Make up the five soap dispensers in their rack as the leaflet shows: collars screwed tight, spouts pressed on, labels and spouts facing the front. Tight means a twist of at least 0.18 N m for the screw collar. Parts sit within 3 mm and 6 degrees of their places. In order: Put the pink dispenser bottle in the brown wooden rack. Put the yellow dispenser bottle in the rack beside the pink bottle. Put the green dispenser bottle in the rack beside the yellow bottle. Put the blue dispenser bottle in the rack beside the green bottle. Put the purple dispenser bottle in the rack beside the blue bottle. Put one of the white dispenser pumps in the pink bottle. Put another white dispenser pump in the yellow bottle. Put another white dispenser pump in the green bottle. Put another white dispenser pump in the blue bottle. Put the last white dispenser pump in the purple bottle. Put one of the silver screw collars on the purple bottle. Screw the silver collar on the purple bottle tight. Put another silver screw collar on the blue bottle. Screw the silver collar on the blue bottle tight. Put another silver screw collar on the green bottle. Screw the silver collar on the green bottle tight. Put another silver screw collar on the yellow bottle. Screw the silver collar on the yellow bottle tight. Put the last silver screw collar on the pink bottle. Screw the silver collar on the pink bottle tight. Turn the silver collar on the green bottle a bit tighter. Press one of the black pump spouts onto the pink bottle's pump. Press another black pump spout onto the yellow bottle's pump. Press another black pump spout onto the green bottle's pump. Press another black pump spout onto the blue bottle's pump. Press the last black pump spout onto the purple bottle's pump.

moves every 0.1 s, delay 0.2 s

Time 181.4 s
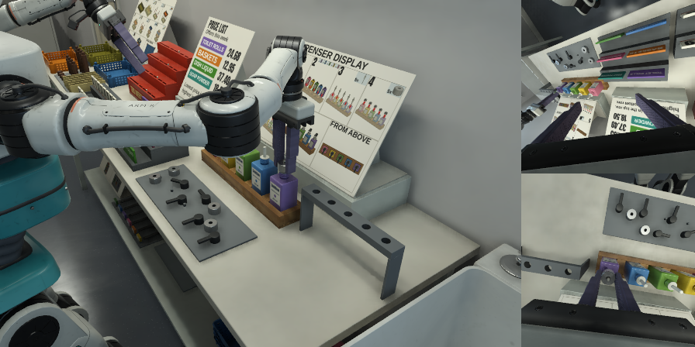C531 R513621463499600501442499581031e487560391 L412589560558578478468548582128e304561554

R500503500
hold
R500501500
R500502500
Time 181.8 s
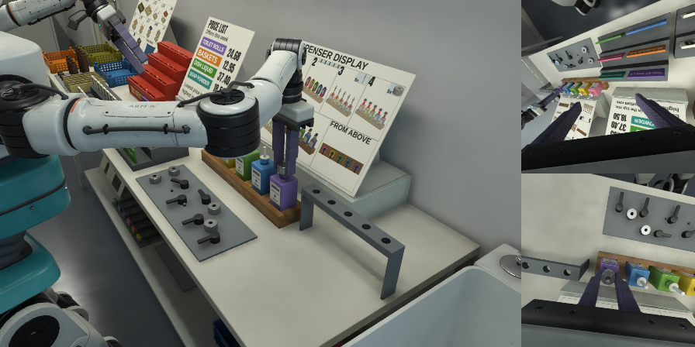C531 R513622462499600501442499581031e487561391 L412589560558578478468548582128e304561554

hold
R500502500
hold
R500501500
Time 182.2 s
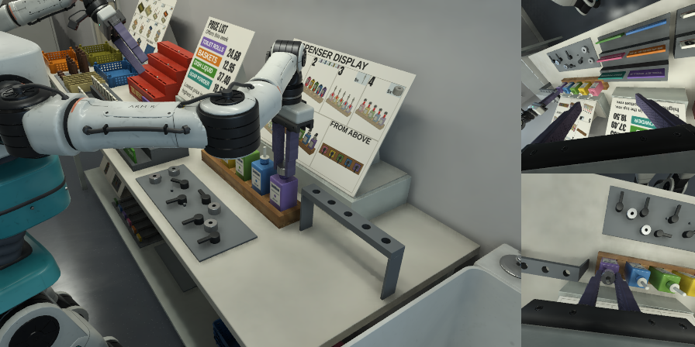C531 R513623463499600501442498581031e487561391 L412589560558578478468548582128e304561554

R500502500
R500502500
R500502500
hold
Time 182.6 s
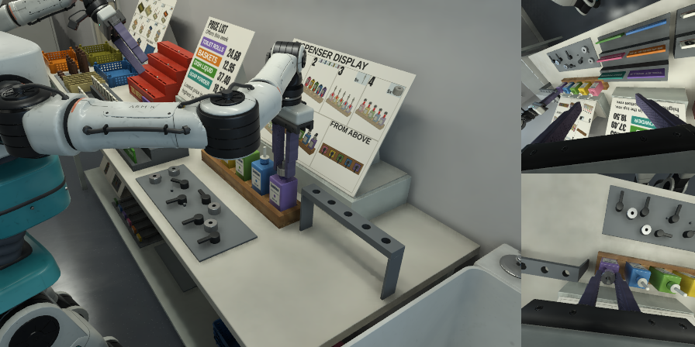C531 R512623463499600501442499581031e487561391 L412589560558578478468548582128e304561554

R500500500
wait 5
R500500500500501500500
R500501500500515500500
R500502500500534500500
R500502500500543501500
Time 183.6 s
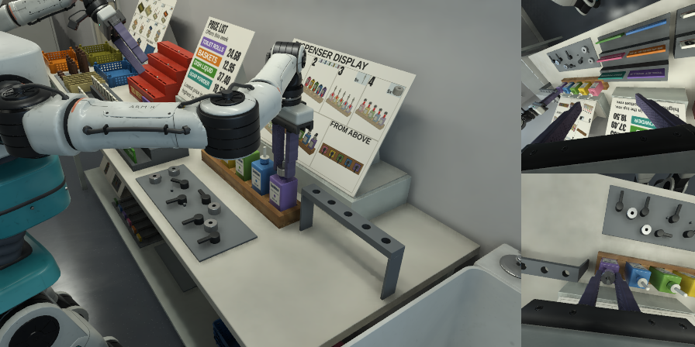C531 R513623463499600501445499584031e487561391 L412589560558578478468548582128e304561554

R500502500500544501500
R500502499500545501500
R500502499500545500500
R500502499500545500500
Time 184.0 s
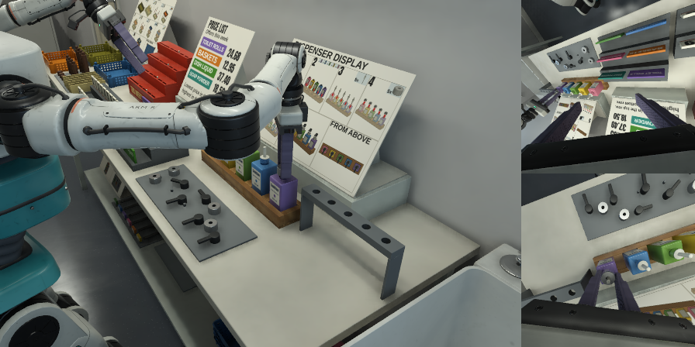C531 R513623462499600501506499600031e488562391 L412589560558578478468548582128e304561554

R500502500500545501500
R500502500500545501500
R500502500500545500500
R500502499500545500500
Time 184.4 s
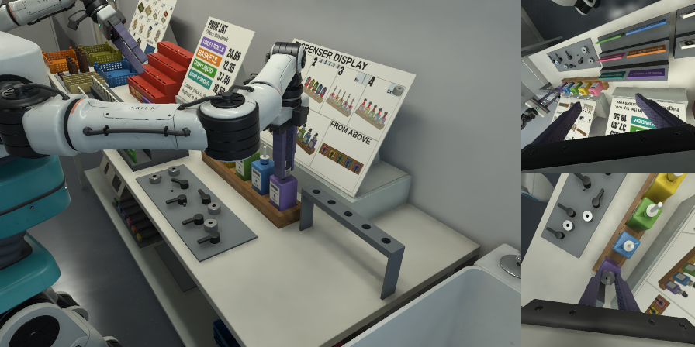C531 R513623462500600501569499573031e488562391 L412589560558578478468548582128e304561554

R500502499500545501500
R500502500500545501500
R500502500500545500500
R499502500500545500500
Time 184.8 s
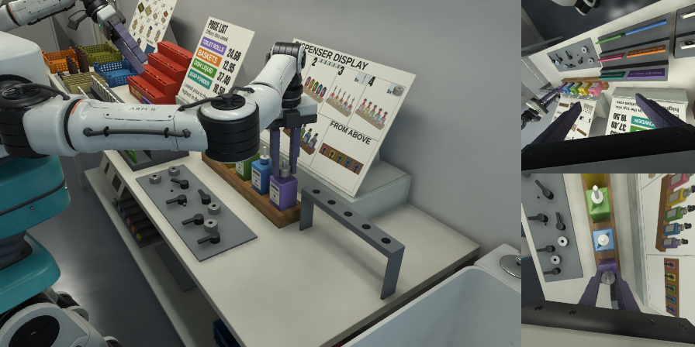C531 R512623462500600501599500512031e488563391 L412589560558578478468548582128e304561554

R500502500500545500500
R500502500500545501500
R500502500500545501500
R500502500500544500500
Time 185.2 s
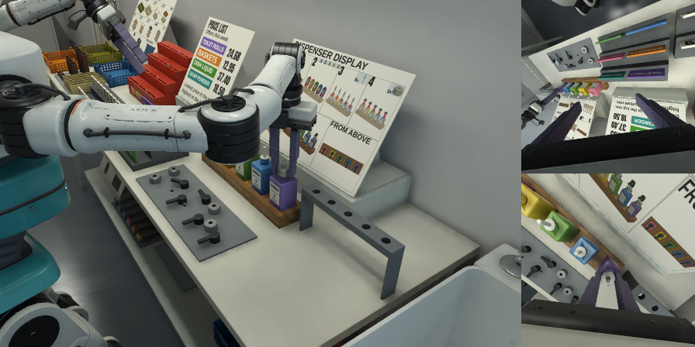C531 R512624462501600501584500446031e488563391 L412589560558578478468548582128e304561554

R500502500500544500500
R500502500500545500500
R500502500500545500500
R500502500500545501500
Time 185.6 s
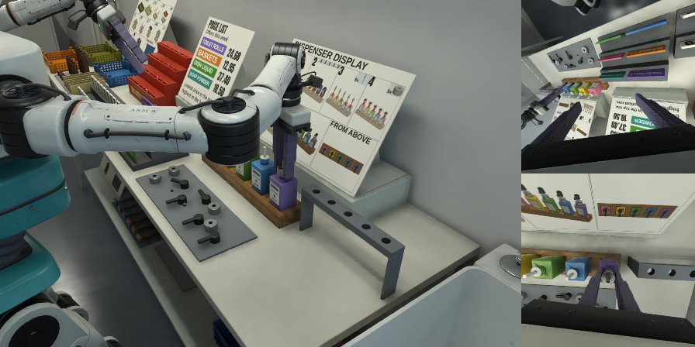C531 R512624462501600500531500405031e488564391 L412589560558578478468548582128e304561554

R500502500500545501500
R500502500500545500500
R500502500500545500500
R500502500500545501500
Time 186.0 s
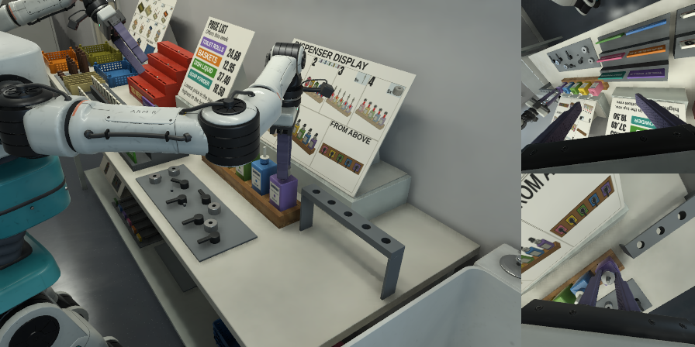C531 R511624462500600500463500407031e488565391 L412589560558578478468548582128e304561554

R500502500500545501500
R500502500500542500500
R500502500500526500500
hold
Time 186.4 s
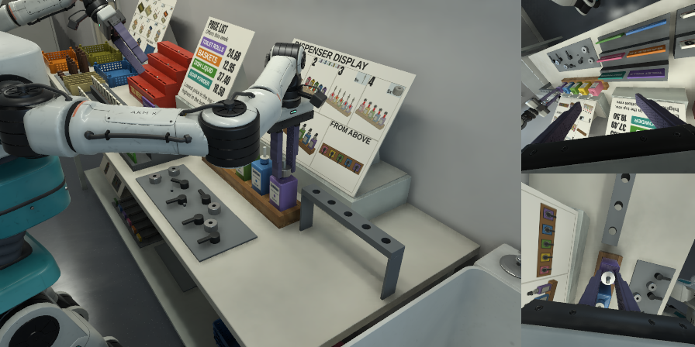C531 R512624463500600500413500452031e488565391 L412589560558578478468548582128e304561554

hold
hold
R500502500500500500504
hold
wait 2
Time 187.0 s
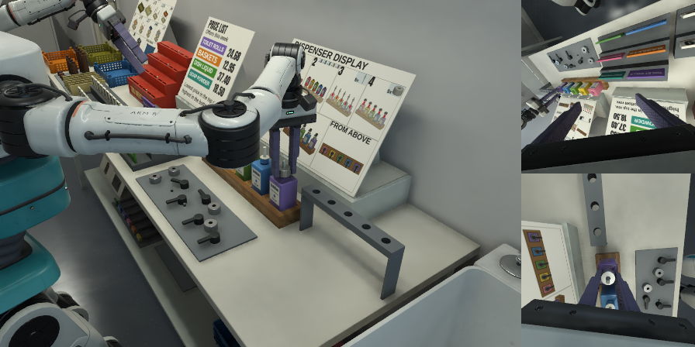C531 R512624463500600500406500466032e488565391 L412589560558578478468548582128e304561554

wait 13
R500500500500500500517
hold
hold
hold
hold
hold
hold
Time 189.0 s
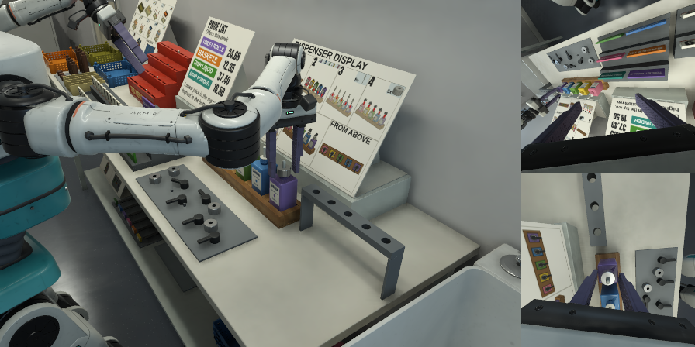C531 R512624463500600500406500466049e488565391 L412589560558578478468548582128e304561554

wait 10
R500500500500493500500
R500500500500481500500
R500500500500473500500
R500500500500470500500
R500500500500470500500
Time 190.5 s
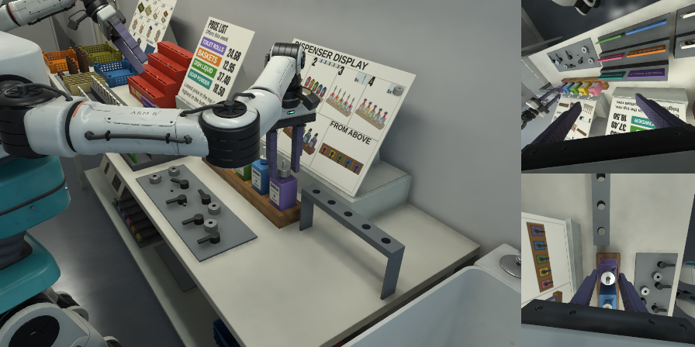C531 R512624463500600500414500448049e488565391 L412589560558578478468548582128e304561554

R500500500500470500500
R500500500500470499500
R500500500500470499500
R500500500500470500500
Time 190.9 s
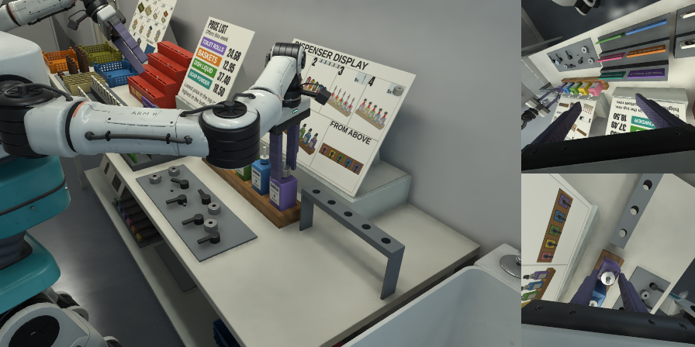C531 R512624462500600500447500415049e488565391 L412589560558578478468548582128e304561554

R500501500500470500500
R500501500500470500500
R500500500500470500500
R500499500501470500500
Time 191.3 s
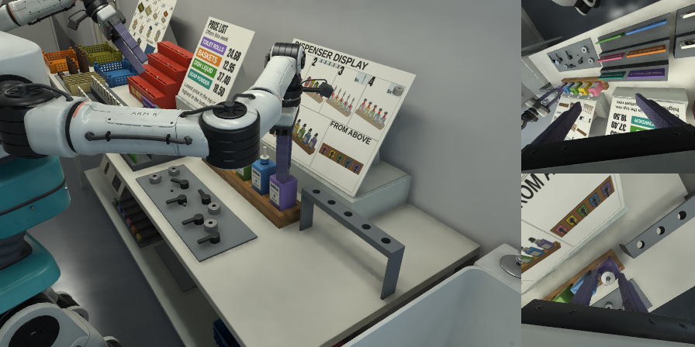C531 R511624462500600500491500400049e488566391 L412589560558578478468548582128e304561554

R500500500501470500500
R500500500500471500500
R500500500500471499500
R500500500500470499500
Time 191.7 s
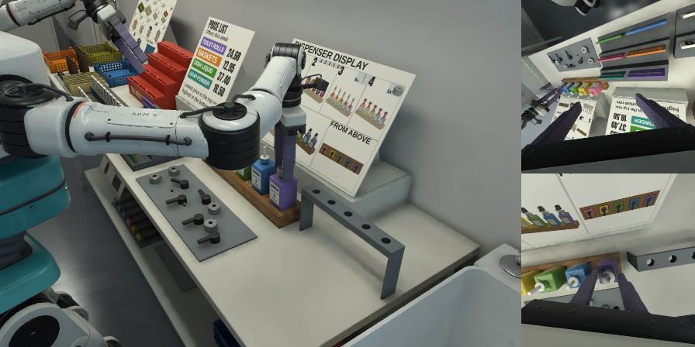C531 R512624462500600501537501407049e488566391 L412589560558578478468548582128e304561554

R500500499500470500500
R501500500500470500500
R501500500500470500500
R500500500500470500500
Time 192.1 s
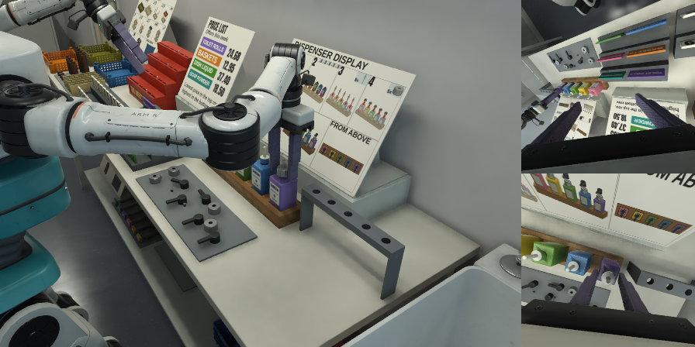C531 R512624462500600501574500433049e488566391 L412589560558578478468548582128e304561554

R500500500500470500500
R500500500500470500500
R500500501500470500500
R499500500500470500500
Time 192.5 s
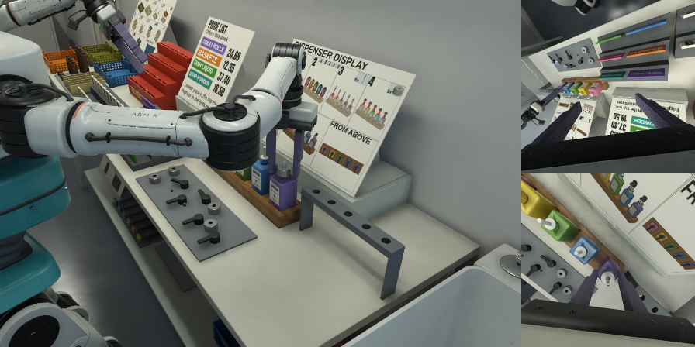C531 R512624462500600501597500474049e488566391 L412589560558578478468548582128e304561554

R499500500500471500500
R500500500500471500500
R500500500500477500500
R500500499500489500500
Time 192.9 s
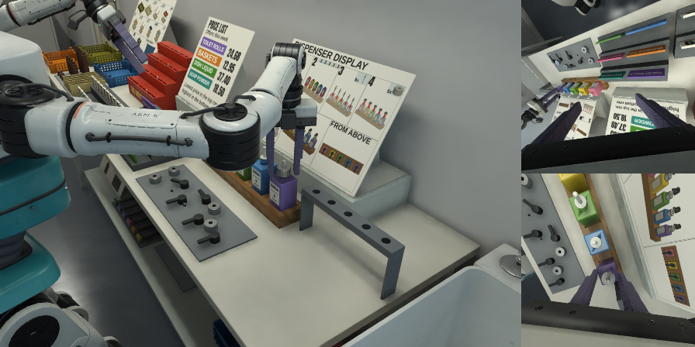C531 R512624462500600501598500520049e488566392 L412589560558578478468548582128e304561554

hold
hold
hold
hold
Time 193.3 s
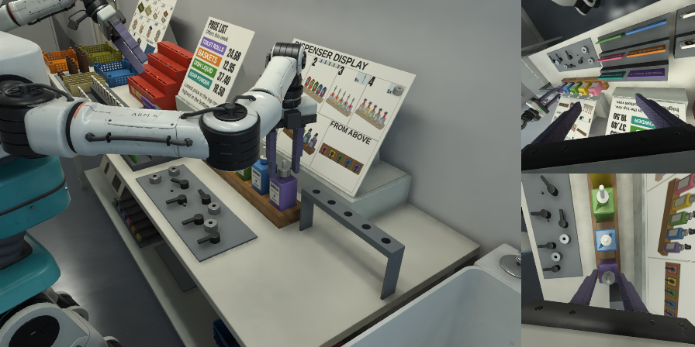C531 R512624462499600501594500534049e488566392 L412589560558578478468548582128e304561554

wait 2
R500500501500500500494
hold
R500500500
R500500499500500500494
hold
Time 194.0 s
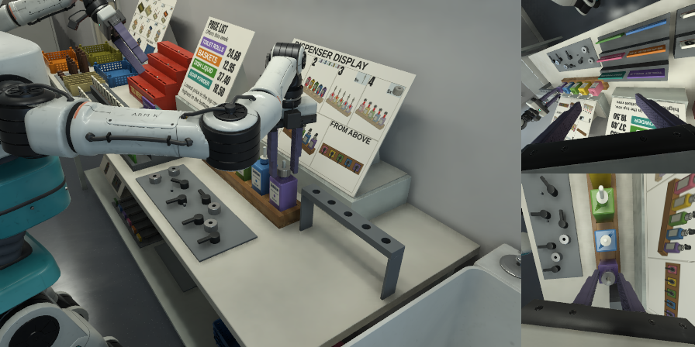C531 R512624462499600501594500534043e488566392 L412589560558578478468548582128e304561554

R500500500500500500494
hold
R500500500500500500494
hold
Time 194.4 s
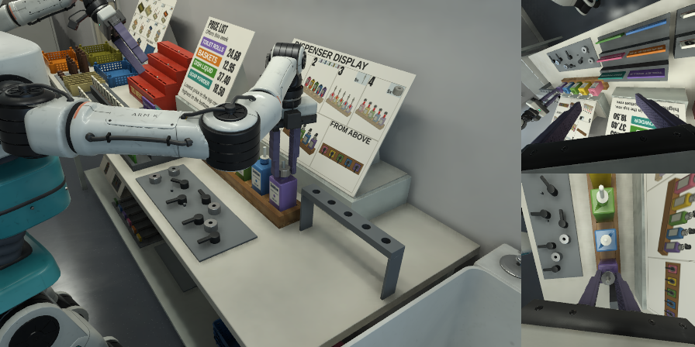C531 R512624462499600501594500534032e488566392 L412589560558578478468548582128e304561554

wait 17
R500500500500504500500
R500500500500510500500
R500500500500514500500
R500500500500515500500
R500500500500515500500
